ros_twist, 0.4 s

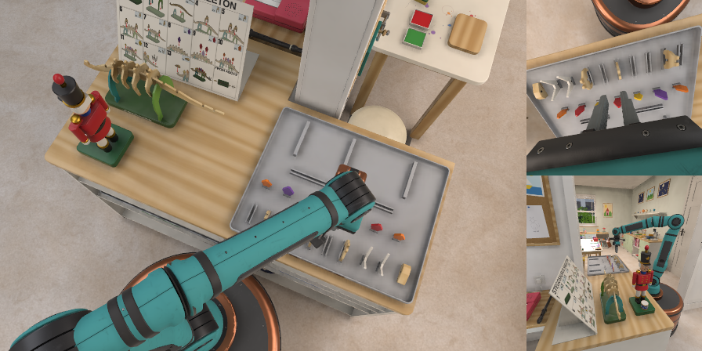R 421 -252 155, 0 1 -100, 0 100 1, 22. Base. Camera 136 -189 1146, 32 13 -94, 39 -92 1

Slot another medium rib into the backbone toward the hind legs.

twist: {linear: {x: -0.033, y: -0.116, z: -0.077}, angular: {x: 0.00, y: 0.00, z: 0.00}}
gripper: {position: 0.022}
cmd_vel: {linear: {x: 0.000, y: 0.000}, angular: {z: 0.000}}
